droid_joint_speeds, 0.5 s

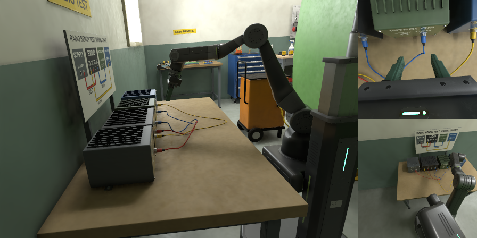R joints -71 38 55 7 68 -21, 311 606 134, 0 34 -94, 100 0 0, 56. Torso joints 326. Base. Camera -857 632 414, 94 -6 -33, -9 -99 -6

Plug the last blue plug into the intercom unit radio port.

[-0.12, -0.40, 0.43, -0.05, -0.05, 0.12, 0.28, 0.000, 0.000, 0.000, 0.000]
